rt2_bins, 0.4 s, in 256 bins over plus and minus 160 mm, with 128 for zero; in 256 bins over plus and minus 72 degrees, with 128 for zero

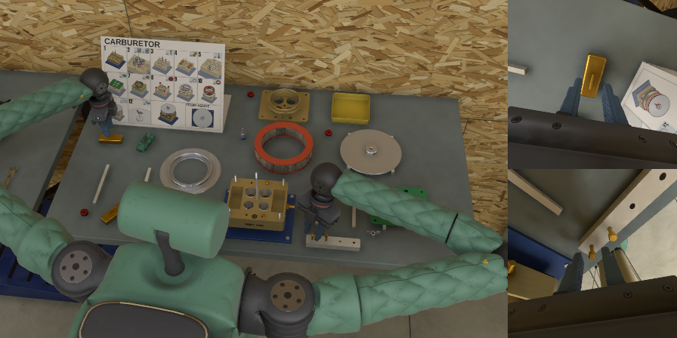R 437 -257 53, -18 10 -98, -52 -86 0, 28. L 718 473 58, 0 0 -100, 99 13 0, 30. Base. Camera -575 -334 1512, 63 15 -76, 21 -98 -2

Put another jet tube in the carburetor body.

0 128 128 128 128 128 128 254 128 128 128 128 128 128 186 128 128 128
